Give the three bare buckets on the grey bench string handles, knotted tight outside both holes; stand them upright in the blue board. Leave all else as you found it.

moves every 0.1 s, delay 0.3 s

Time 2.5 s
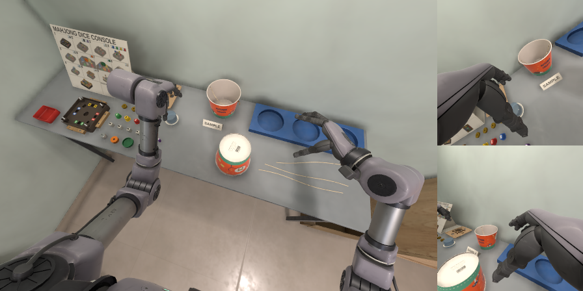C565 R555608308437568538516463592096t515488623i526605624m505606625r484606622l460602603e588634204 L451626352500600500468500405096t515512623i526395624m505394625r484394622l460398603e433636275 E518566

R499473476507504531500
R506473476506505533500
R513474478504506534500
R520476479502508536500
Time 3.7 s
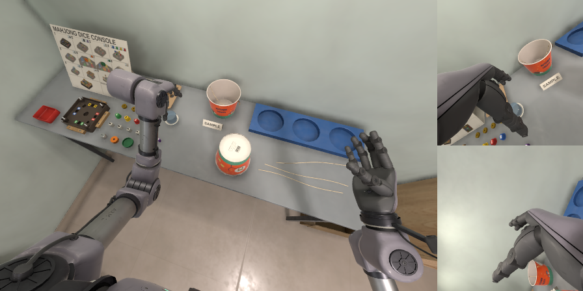C565 R580586285451459577573530562096t515488623i526605624m505606625r484606622l460602603e595621157 L451626352500600500468500405096t515512623i526395624m505394625r484394622l460398603e433637275 E518566

R543555476479526533500
R540544483483524531500
R531525498489518527500
R521509513494511525500
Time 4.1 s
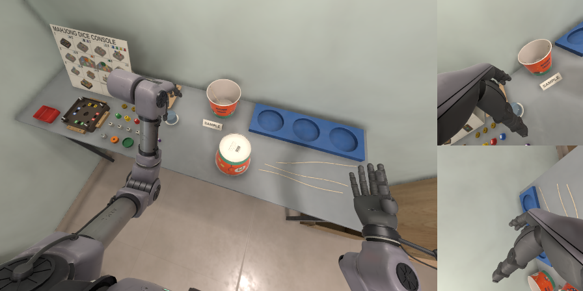C565 R599605277497468595562574527096t515488623i526606624m505606625r484606622l460602603e596614149 L451626352500600500468500405096t515512623i526395624m505394625r484394622l460398603e433637275 E518566

R508502523497505524500
R496498528497499524500
R483495532498494525500
R475488534501493526500
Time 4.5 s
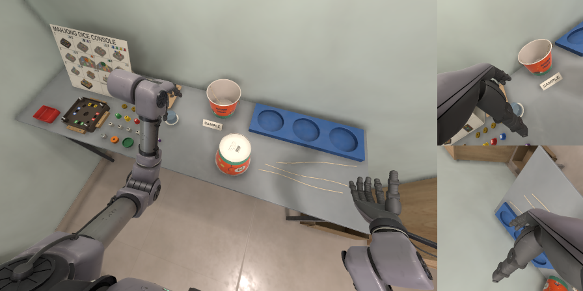C565 R612615278526487596532595504096t515488623i526606624m505606625r484606622l460602603e596617154 L451626352500600500469500405096t515512623i526395624m505394625r484394622l460398603e433637275 E518566

R470480537505494528500
R466472539508495531500
R464465539509496533500
R463460539509498535500
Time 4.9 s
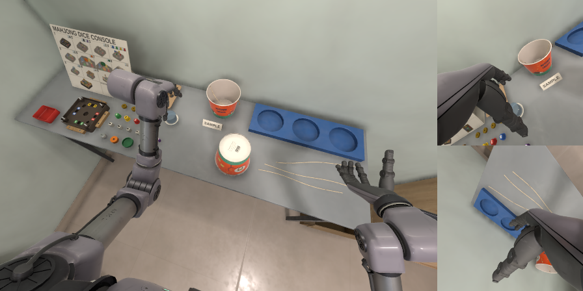C565 R604612292523496597495600506096t515488623i526606624m505606625r484606622l460602603e592630174 L451626352500600500468500405096t515512623i526395624m505394625r484394622l460398603e433637275 E518566

R472465535505506538500
R492482524499516539500
R512500512494524536500
R523512503491529534500
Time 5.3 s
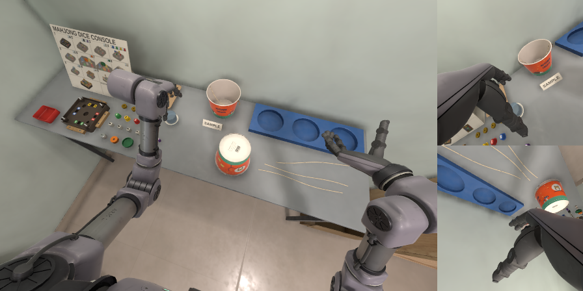C565 R589597309522494597448583517096t515488623i526606624m505606625r484606622l460602603e583638204 L451626352500600500469500405096t515512623i526395624m505394625r484394622l460398603e433637275 E518566

R524517499491531532500
R522519497492532531500
R519518495494532529500
R517517493495532528500
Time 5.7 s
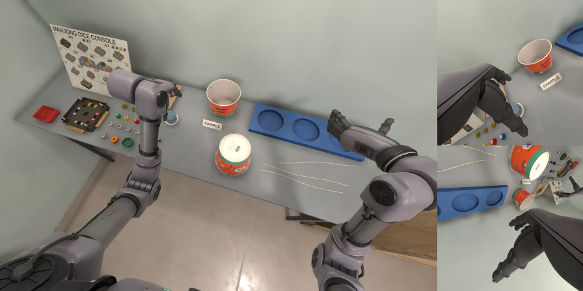C565 R597600312556526579421546541096t515488623i526606624m505606625r484606622l460602603e573638223 L451626352500600500468500405096t515512623i526395624m505394625r484394622l460398603e433637275 E518566

R513516493496532527500
R510514493497531525500
R507513494499531524500
R506512494500531523500
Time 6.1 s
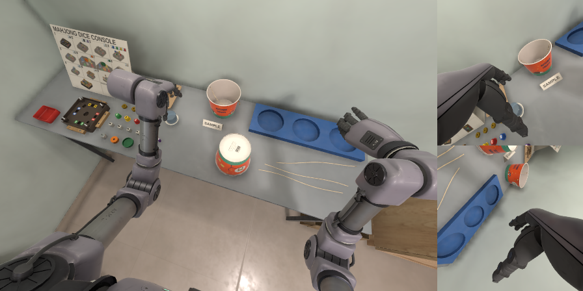C565 R605608309568557546434518573096t515488623i526606624m505606625r484606622l460602603e569637228 L451626352500600500468500405096t515512623i526395624m505394625r484394622l460398603e433637275 E518566

R504510494500530522500
R502509495501530520500
R501507496502529518500
R500507496502528517500
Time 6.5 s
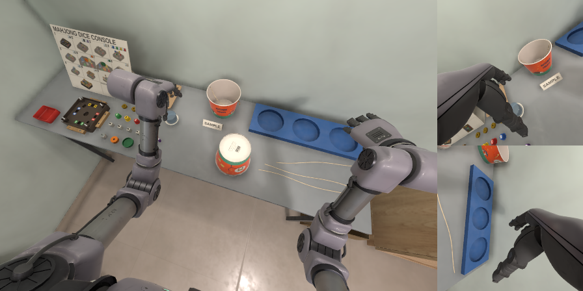C565 R607614305557580517470501596096t515488623i526606624m505606625r484606622l460602603e565636232 L451626352500600500468500405096t515512623i526395624m505394625r484394622l460398603e433637275 E518566

R499505497503527516500
R499504498503525513500
R498504498503525512500
R498504498503524511500
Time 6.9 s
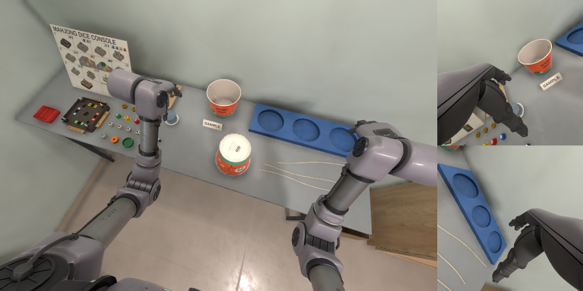C565 R606618303538592500512495599096t515488623i526606624m505606625r484606622l460602603e561635236 L451626352500600500468500405096t515512623i526395624m505394625r484394622l460398603e433637275 E518566

R498503499504522510500
R499502499504521509500
R499501499503520508500
R498501499503518507500
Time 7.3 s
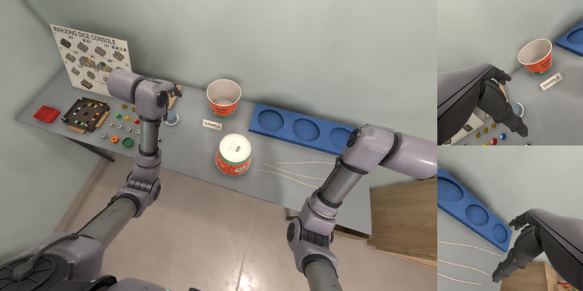C565 R605620302523597494543495590096t515488623i526606624m505606625r484606622l460602603e558634239 L451626352500600500468500405096t515512623i526395624m505394625r484394622l460398603e433637275 E518566

R498501500503516506500
R499501500503515505500
R499500500503513504500
R499500500502512503500
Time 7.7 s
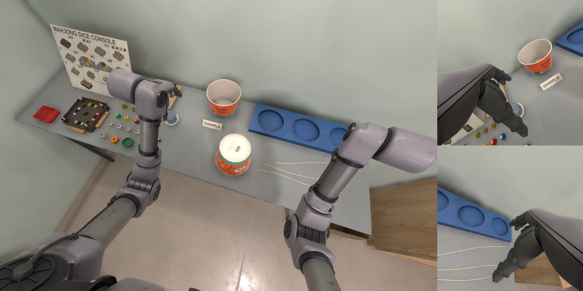C565 R604620301509599495567497574096t515488623i526606624m505606625r484606622l460602603e556633241 L451626352500600500468500405096t515512623i526395624m505394625r484394622l460398603e433637275 E518566

R499500500502511503500
R499500500502509502500
R499500499501507502500
R499500499501505502500
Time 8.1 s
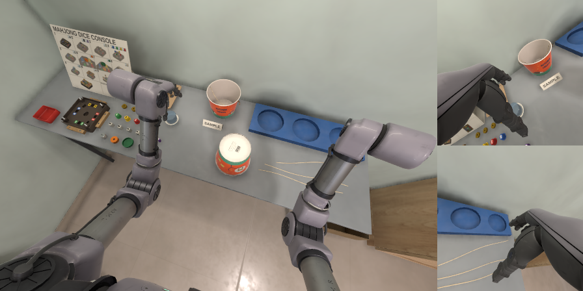C565 R603620301503600498580499559096t515488623i526606624m505606625r484606622l460602603e554633243 L451626352500600500468500405096t515512623i526395624m505394625r484394622l460398603e433637275 E518566

R500500500501503501500
hold
R500500500
hold
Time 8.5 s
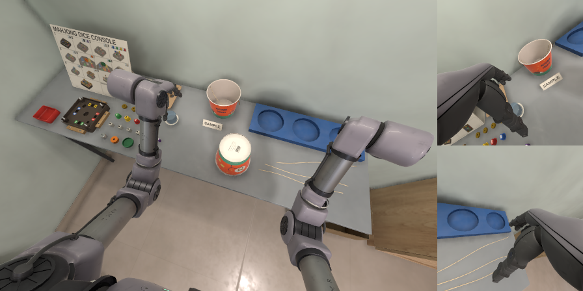C565 R603620301500600500586500551096t515488623i526606624m505606625r484606622l460602603e553632244 L451626352500600500468500405096t515512623i526395624m505394625r484394622l460398603e433637275 E518566

hold
L499501501
L496504505503501503500
L492509510508502507500
L486517518514504514500
L479523525518505520500
R500500500500501500500 L476524525520507525500
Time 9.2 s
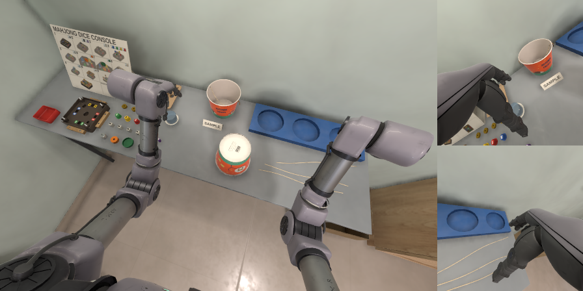C565 R603620301500600500586500551096t515488623i526606624m505606625r484606622l460602603e553632244 L450627353498600502468501405096t515512623i526395624m505394625r484394622l460398603e433637275 E518566

L475523523521509529500
L478519518520510532500
L481515513518511533500
L486512509516512533500
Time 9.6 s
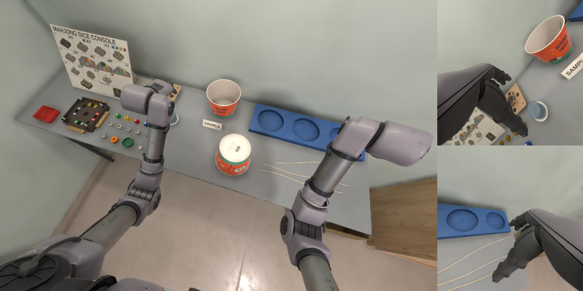C565 R603620301500600500586500550096t515488623i526606624m505606625r484606622l460602603e553632244 L440636365470590530457515411096t515512623i526395624m505394625r484394622l460398603e432643264 E518566

L491511506515513533500
L497510502514513534500
L502508499512513533500
L506509497511514532500
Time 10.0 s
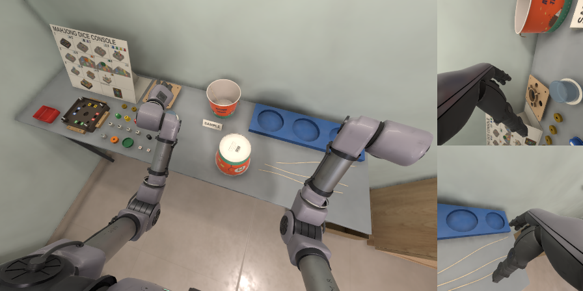C565 R603620301500600500586500550096t515488623i526606624m505606625r484606622l460602603e553632244 L431641371441557557436511424096t515512623i526395624m505394625r484394622l460398603e431648253 E518566

L509508497509514529500
L508506497507511522500
L506503498504507513500
L502501499502503506500
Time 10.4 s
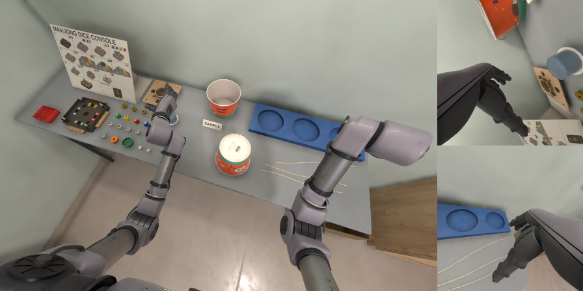C565 R603620301500600500586500550096t515488623i526606624m505606625r484606622l460602603e553632244 L432642372436521574423492436096t515512623i526395624m505394625r484394622l460398603e431650246 E518566

hold
hold
hold
hold
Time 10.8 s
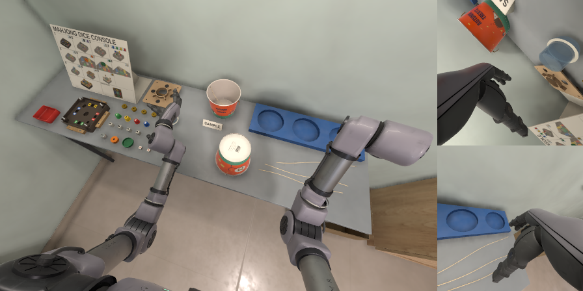C565 R603620301500600500586500550096t515488623i526606624m505606625r484606622l460602603e553632244 L435643371443501582420478444096t515512623i526395624m505394625r484394622l460398603e429650242 E518566

L502497502501501501500
L506493505504503503500
L511487508507506505500
L516482511509509507500
L521477512512511510500
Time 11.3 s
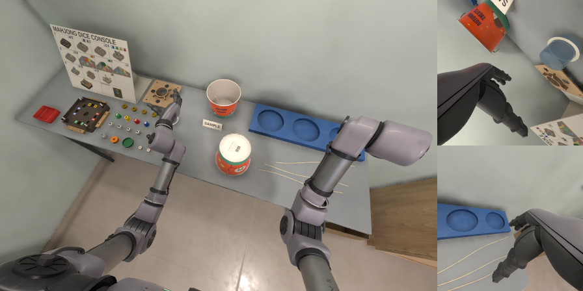C565 R603620301500600500586500550096t515488623i526606624m505606625r484606622l460602603e553632244 L436642372444497583419478445096t515512623i526395624m505394625r484394622l460398603e429650242 E518566

L527474513515513512500
L532473511516515514500
L537471508518518515500
L543471504520520517500
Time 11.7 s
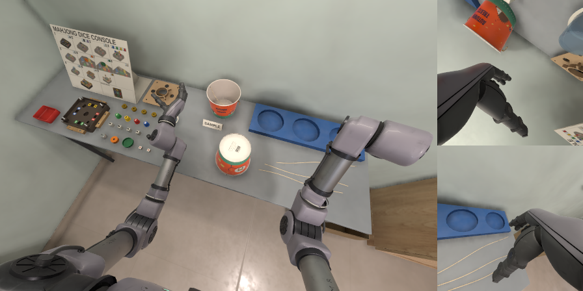C565 R603620301500600500586500550096t515488623i526606624m505606625r484606622l460602603e553632244 L444633376456480588415476452096t515512623i526395624m505394625r484394622l460398603e430650245 E518566

L548472499521522518500
L550476494521524519500
L551481488522525519500
L550487482522526519500
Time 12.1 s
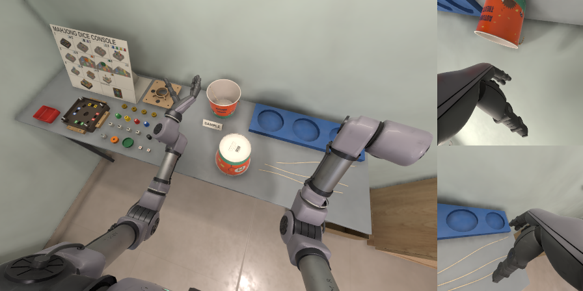C565 R603620301500600500586500550096t515488623i526606624m505606625r484606622l460602603e553632244 L465618378493446584411466470096t515512623i526395624m505394625r484394622l460398603e432648253 E518566

L550492476522527519500
L545498472520528518500
L538503469519528516500
L531508467517527515500
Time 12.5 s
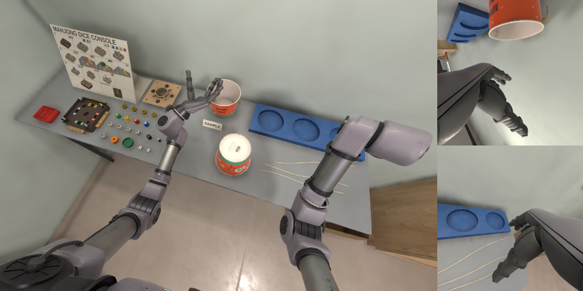C565 R603620301500600500586500550096t515488623i526606624m505606625r484606622l460602603e553632244 L488612369537427557415449488096t515512623i526395624m505394625r484394622l460398603e433645260 E518566

L524510467515526513500
L518511467513525512500
L512512470512523510500
L507511473510521508500
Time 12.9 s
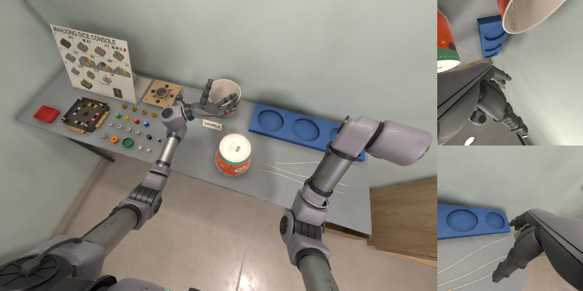C565 R603620301500600500586500550096t515488623i526606624m505606625r484606622l460602603e553632244 L501614356564427523425434503096t515512623i526395624m505394625r484394622l460398603e433642266 E518566

L503510477507518506500
L500508481505515505500
L499506485504512504500
L499503491503508503500
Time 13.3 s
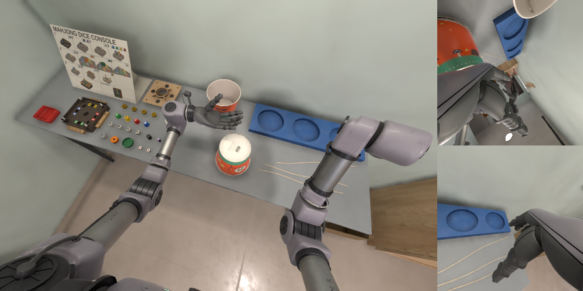C565 R603620301500600500586500550096t515488623i526606624m505606625r484606622l460602603e553632244 L506619343575435490436424514096t515512623i526395624m505394625r484394622l460398603e434639272 E518566

L499502495
hold
hold
hold
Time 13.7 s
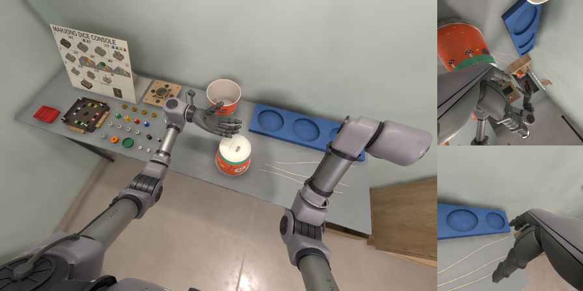C565 R603620301500600500586500550096t515488623i526606624m505606625r484606622l460602603e553632244 L506621336576440475443420519096t515512623i526395624m505394625r484394622l460398603e435637275 E518566

E499500
E487497
E463492
E439487
E430485
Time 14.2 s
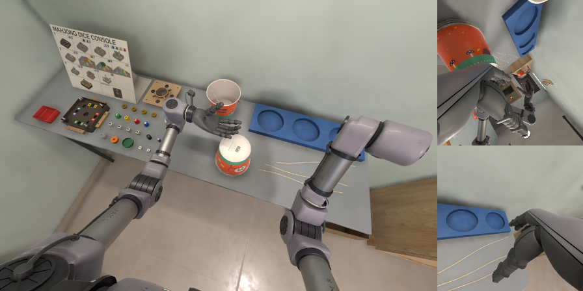C565 R603620301500600500586500550096t515488623i526606624m505606625r484606622l460602603e553632244 L506621336576440475443420519096t515512623i526395624m505394625r484394622l460398603e434637275 E517566

E445488
hold
hold
hold
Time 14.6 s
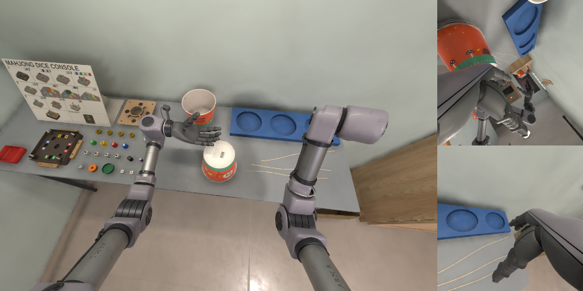C563 R597621319500600500574500567096t515488623i526606624m505606625r484606622l460602603e560633253 L495623333580440492440420507096t515512623i526395624m505394625r484394622l460398603e438638257 E503563

hold
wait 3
B497502500
B490506500
B481511500
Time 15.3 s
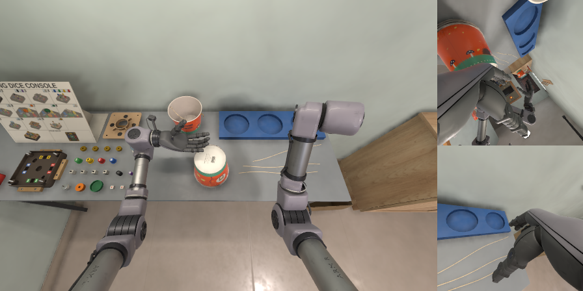C562 R580622329500600500567500575096t515488623i526606624m505606625r484606622l460602603e551634259 L477624332580440500440420501096t515512623i526395624m505394625r484394622l460398603e429639251 E500562

B471517500
B462522500
B455527500
B450530500
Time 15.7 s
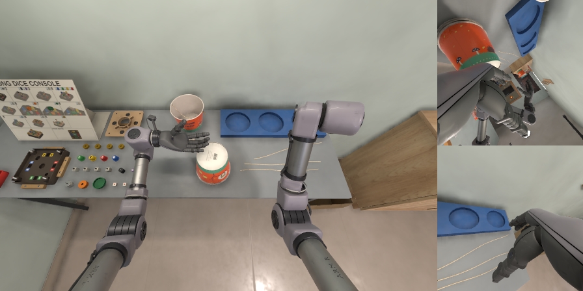C562 R585621328500600500566500575096t515488623i526606624m505606625r484606622l460602603e557633259 L482623330580440500440420500096t515512623i526395624m505394625r484394622l460398603e435639250 E500562

B445533500
B442534500
B441535500
B441535500
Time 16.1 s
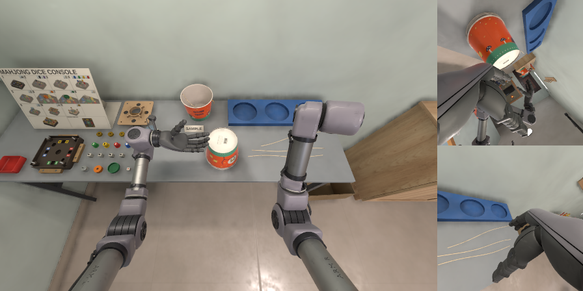C562 R581622328500600500565500576096t515488623i526606624m505606625r484606622l460602603e555634260 L478623329580440501440420499096t515512623i526395624m505394625r484394622l460398603e433639250 E500562

B443534500
B445532500
B450529500
B457525500
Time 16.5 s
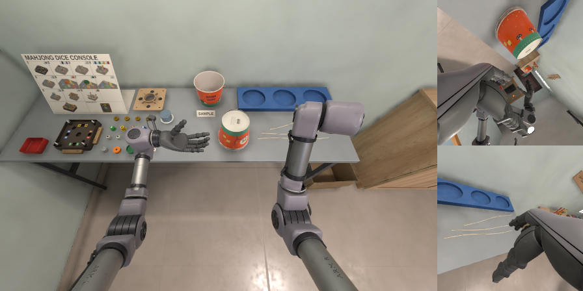C562 R581623325500600500567500574096t515488623i526606624m505606625r484606622l460602603e553635259 L478624329580440500440420501096t515512623i526395624m505394625r484394622l460398603e431640251 E500562

B464521500
B472517500
B481512500
L501499502 B490506500
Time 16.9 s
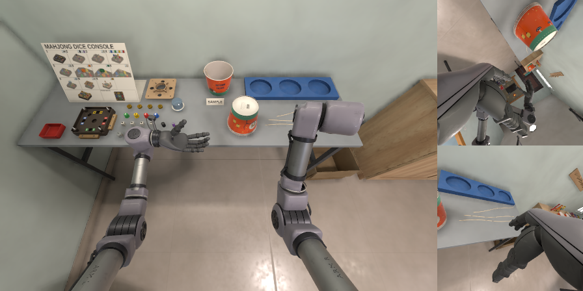C562 R583625324500600500566500575096t515488623i526606624m505606625r484606622l460602603e553637254 L480626327580440500440420500096t515512623i526395624m505394625r484394622l460398603e431642247 E500562

B500503500
B510506500
B520514500
B529522500
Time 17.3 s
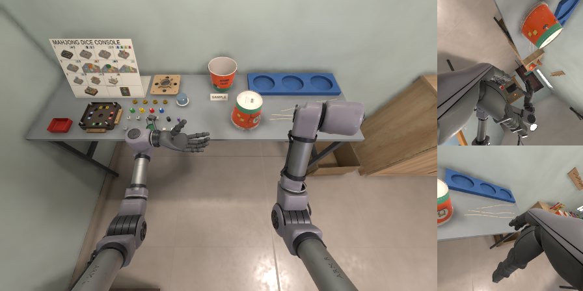C563 R587625326500600500566500575096t515488623i526606624m505606625r484606622l460602603e558636256 L484626328580440501440420500096t515512623i526395624m505394625r484394622l460398603e436641247 E500562

B537527500
B543532500
B549537500
B553539500
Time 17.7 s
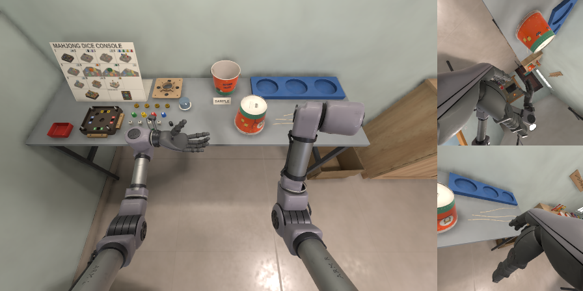C562 R577623331500600500567500575096t515488623i526606624m505606625r484606622l460602603e549635260 L474624334580440500440420500096t515512623i526395624m505394625r484394622l460398603e427640252 E500562

B554540500
B554539500
B552538500
B549535500
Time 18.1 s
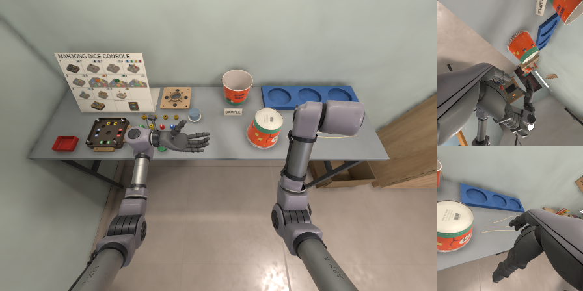C562 R579624335500600500565500576096t515488623i526606624m505606625r484606622l460602603e551636264 L476625336580440501440420499096t515512623i526395624m505394625r484394622l460398603e429641255 E500562

B543532500
B535526500
B526519500
B517512500
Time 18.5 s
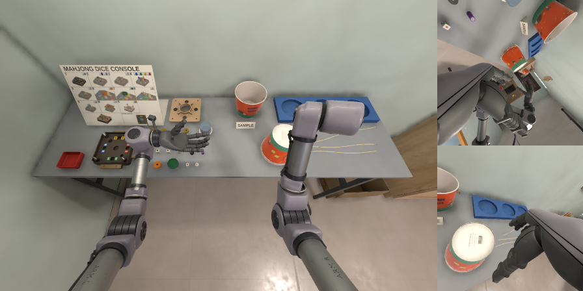C562 R581623334500600500566500575096t515488623i526606624m505606625r484606622l460602603e552635264 L478624337580440500440420500096t515512623i526395624m505394625r484394622l460398603e430640255 E500562

B509506500
hold
hold
hold
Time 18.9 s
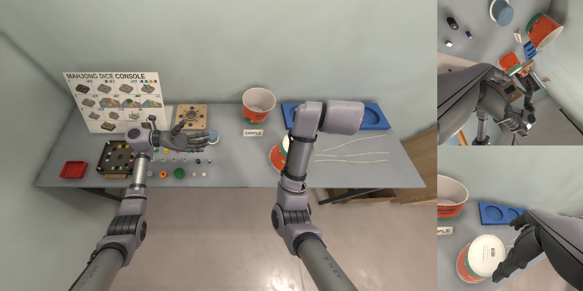C562 R581621329500600500566500575096t515488623i526606624m505606625r484606622l460602603e552633258 L478622332580440500440420500096t515512623i526395624m505394625r484394622l460398603e430638251 E500562

hold
hold
R500502500
R501514501
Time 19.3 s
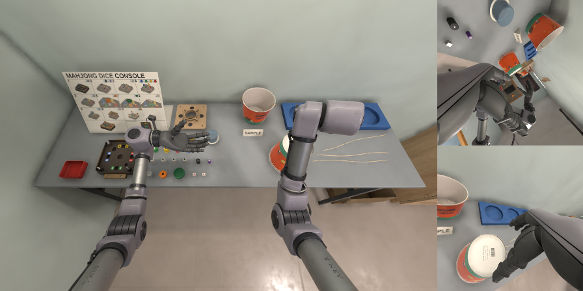C562 R581621328500600500566500575096t515488623i526606624m505606625r484606622l460602603e552633259 L478622331580440500440420500096t515512623i526395624m505394625r484394622l460398603e429638251 E500562

R501534502
R500550500
R500552498
R499538497
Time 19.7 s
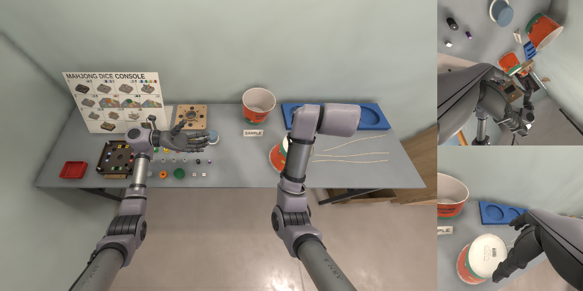C562 R583627332500600500566500575096t515488623i526606624m505606625r484606622l460602603e554636260 L480624334580440500440420500096t515512623i526395624m505394625r484394622l460398603e431640253 E500562

R500517499
hold
hold
hold
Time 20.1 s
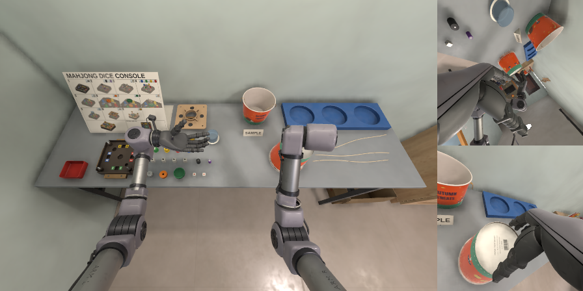C562 R583645331500600500566500575096t515488623i526606624m505606625r484606622l460602603e554643249 L480624334580440500440420500096t515512623i526395624m505394625r484394622l460398603e431640253 E500562

hold
hold
Rt500499500i500502500
Rt500493497i501509495m500505497r500502499
